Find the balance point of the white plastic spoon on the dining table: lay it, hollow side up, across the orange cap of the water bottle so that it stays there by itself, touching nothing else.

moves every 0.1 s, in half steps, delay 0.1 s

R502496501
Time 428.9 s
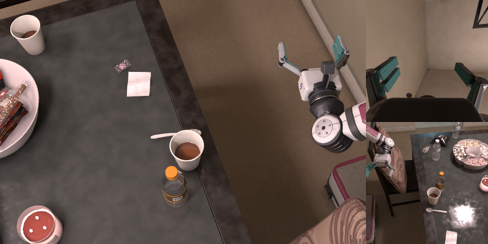C563 R559759435491507599400495492120e637705383

R494498501496498505500
R483498500492496511500
R471500499486494519500
R461504499482492524497
R456508499480492527500
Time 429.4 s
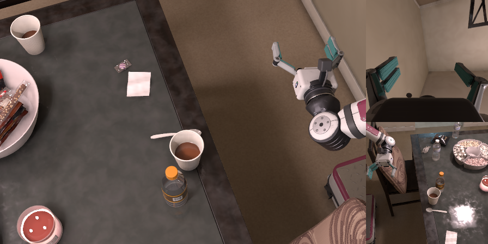C563 R554759435487513598402484489118e637705383

R454510501477492528492
R454514501475492526500
R456518502475494526491
R457522501474494528500
R460522503474496528491
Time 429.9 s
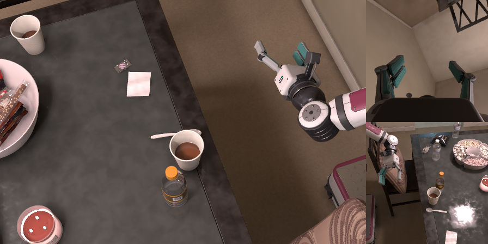C563 R541764435476530593410458490099e634705383

R463526503474496525500
R463528503474496525492
R465528504471498526500
R466532502471500526492
R467532501470500523500
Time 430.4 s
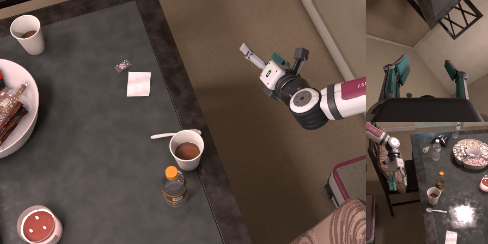C563 R530773436466545583423436503079e631706383

R469534502472500521491
R470534503470500523500
R472534501469502522492
R473534500468504519500
R471536499468504519492
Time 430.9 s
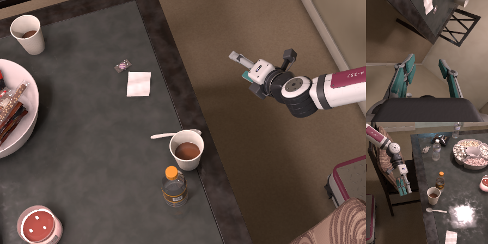C563 R521783436457558569438425524057e627707383

R471536499468504519500
R473536500467504518492
R474536498467506518500
R472536497466506515492
R472536494468506513500
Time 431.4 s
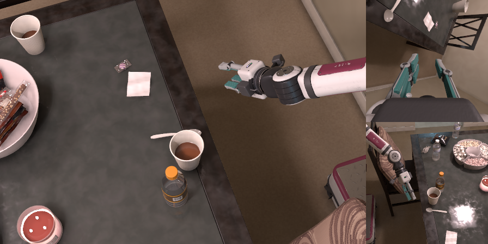C563 R513794436449568553453427550037e620709385

R474536495468508513495
R474538495466508512500
R474536495464508511500
R473534492464508511500
R473536492466508509500
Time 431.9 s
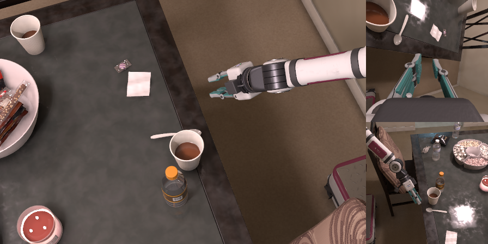C563 R505805434445576534466442574026e612712391

R472536491464510508500
R473536490464510505500
R474534488465508504500
R474534488465510504500
R472534487465510504500
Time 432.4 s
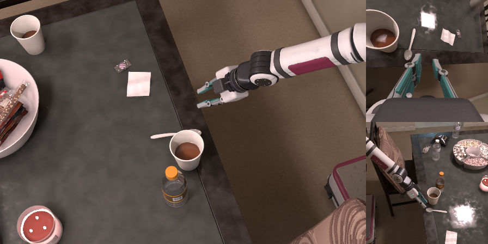C563 R497816432443581514477468592026e605717406

R471534486463510503500
R471534486464510501500
R471532486464510498500
R470532483464510498500
R472532484465510497500
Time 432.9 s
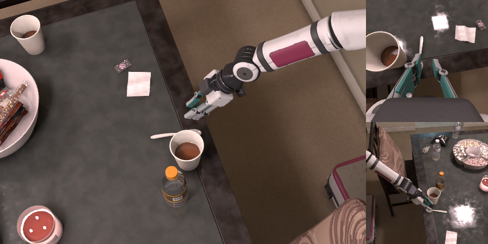C563 R489826429443582492488500599026e599727422

R469532482470510497500
R463534480475508496500
R463534480484504498500
R466530479
R478518486499500502500
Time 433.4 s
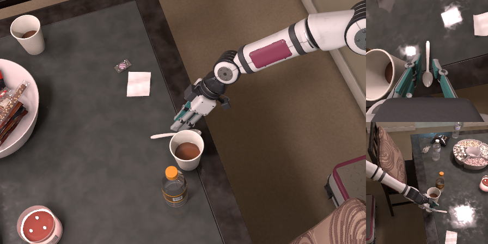C563 R479836424444580478495523597026e590740431

R490506493
R498498499
hold
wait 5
R503494500
R503492500
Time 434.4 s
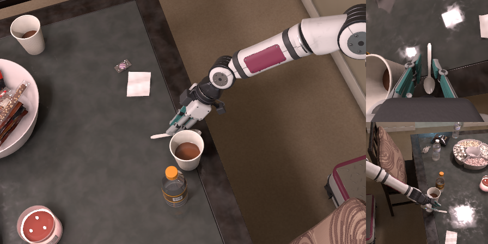C563 R476838422444580478495523597026e586743431

hold
hold
R503496500
hold
R497500500500500500503
R486512499500500500503
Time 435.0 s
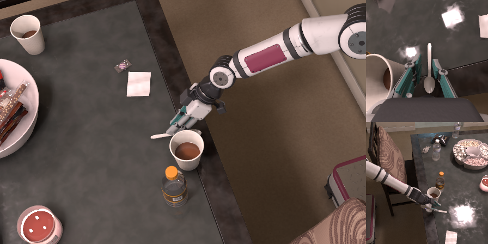C563 R476838422444580478495523597026e587742431

R478524499500500500495
R478526499500502500500
R483520500500502500490
R488514499
R494508501
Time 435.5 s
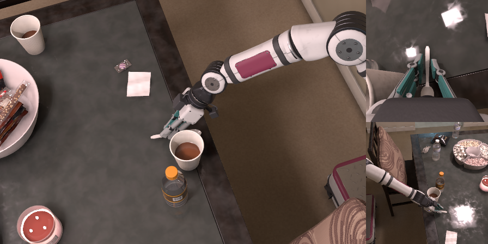C563 R471844422444580478495523597019e581748431

hold
hold
R503496500502500501490
hold
hold
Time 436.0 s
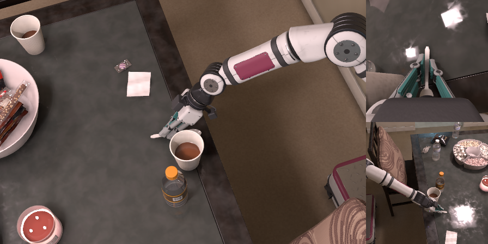C563 R471845422444580479495523597009e580749431

hold
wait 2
R503476500
R502450501
R502424501
R502410501
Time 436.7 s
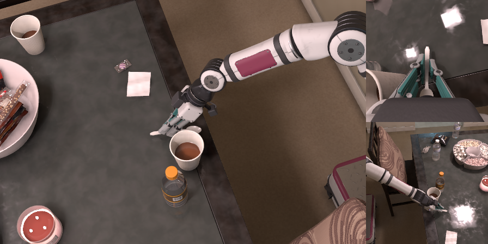C563 R471839422444580479495523597009e582747430

R502400501
R502402501
R502410501
R502424501e516482495
R502456501e509492502
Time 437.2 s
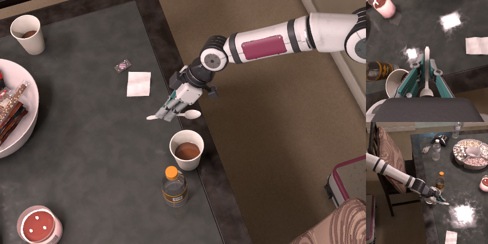C563 R471815423444580479495522597009e588737425

hold
hold
hold
R504466485502500501500
R503436470506500499500
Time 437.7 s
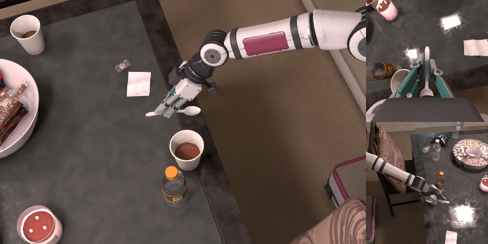C563 R471811423444580479495522597009e589736425

R503416452510500500500
R501416441513500500500
R503422425513500500500
R503438415514502498500
R503460405516502499500
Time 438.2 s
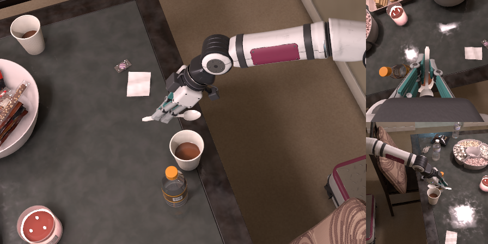C563 R471791407444582487495513599009e592727411

R502480397514500501500
R503498395513500500500
R502506400510500500500
R504516418507500500500
R503520442
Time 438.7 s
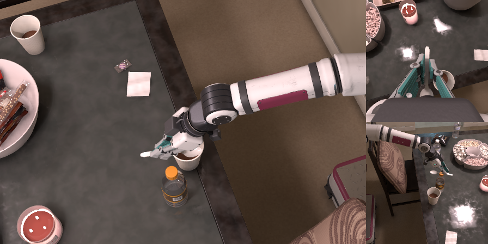C563 R471790380445583496496501600009e592724392

R503512470
R502504487
hold
hold
R502496501
hold
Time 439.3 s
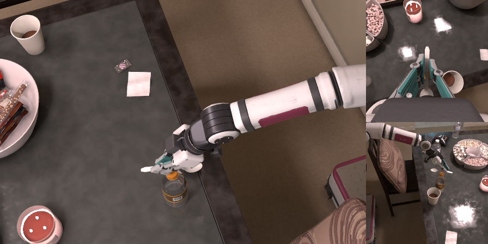C563 R471793374445583497496500600009e591724388

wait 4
R502496501
hold
hold
hold
R496506499
R491516498
R491520498
R494514498
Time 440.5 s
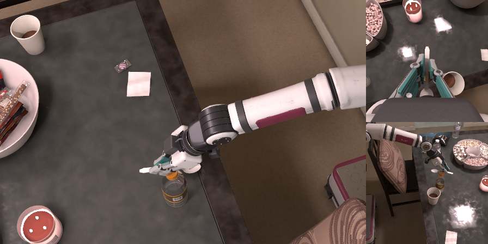C563 R469795374445583497496501600009e589725388

R496512499
R498506499
R502500501
hold
hold
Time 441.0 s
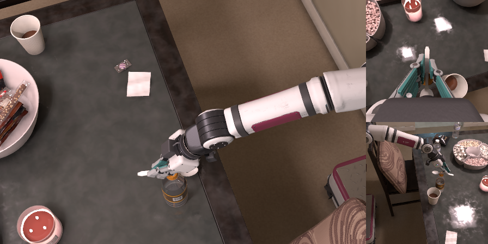C563 R468798374445583497496500600009e587727387

hold
hold
R503496500500500500524
hold
hold
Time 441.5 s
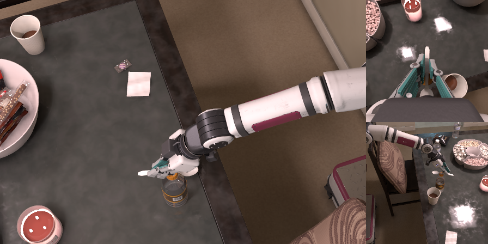C563 R468798374445583497496501600014e588726387

hold
R506486502500500500508
R514468501
R529448501500500500517
R545434503
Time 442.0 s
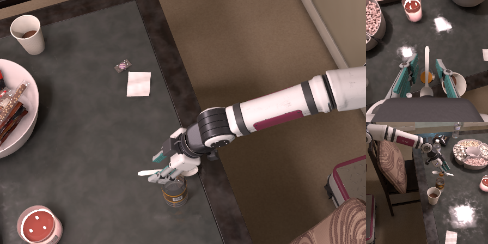C563 R469796374445583497496500600042e589725387

R556426505500500500519
R563424502
R562434501500500500510
R553444502
R536464505
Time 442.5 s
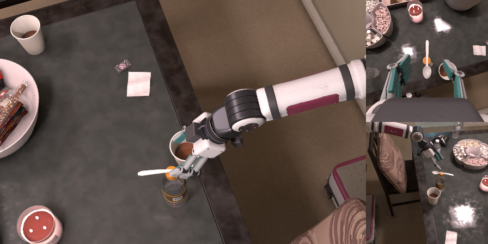C563 R484778374444583497496500600080e605715388

R518482503
hold
hold
hold
hold
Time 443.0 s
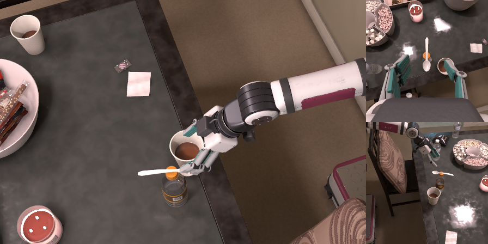C563 R488774375444583497496500600080e610713388

hold
R503496500
hold
hold
hold
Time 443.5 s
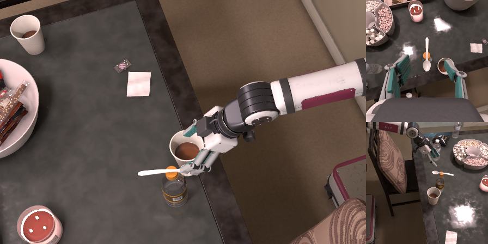C563 R488774375445583497496500600080e610713388

hold
hold
hold
hold
hold
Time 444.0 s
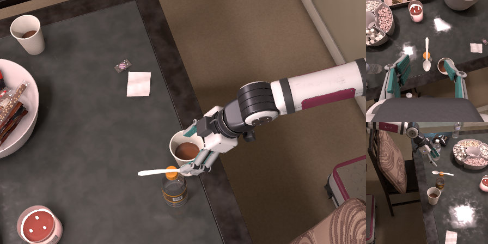C563 R488774375445583497496500600080e610713388

done
